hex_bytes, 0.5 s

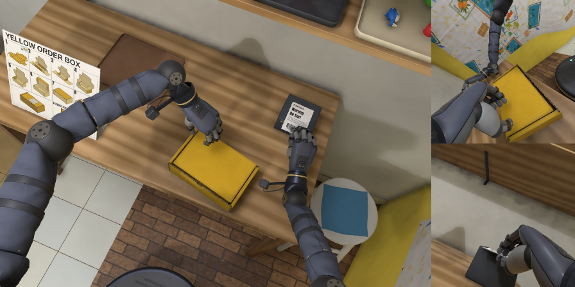R 322 933 458, 4 41 91, 18 -90 40, 2, tips 15 37 124, 21 53 125, 4 56 125, -13 57 122, -27 57 110. L 20 866 402, 0 100 0, -83 0 56, 34, tips 15 -23 124, 21 -72 125, 4 -71 125, -12 -72 122, -27 -75 109. Base. Camera 1812, 7 91 40, 100 -8 0

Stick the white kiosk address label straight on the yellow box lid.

8198CB7C47E17E6801FEA80080E8068007F1804800800800800800800800800800800800800800800800A5D800800800800800800800800800800800800800800800800800800
